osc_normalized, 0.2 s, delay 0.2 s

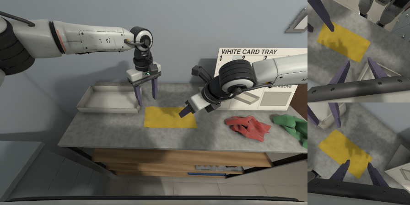R 440 -161 964, 32 12 -94, 49 -87 6, 70. L 494 29 979, -7 -5 -100, -57 82 0, 71. Base. Head 0 49. Camera 148 0 1353, 66 0 -75, 0 -100 0

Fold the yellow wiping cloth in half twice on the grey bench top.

[-0.044, 0.074, -0.013, 0.043, -0.112, -0.120, -0.20, -0.005, -0.032, -0.012, -0.001, 0.024, -0.158, -0.20, 0.000, 0.000, 0.000, 0.000, 0.000]
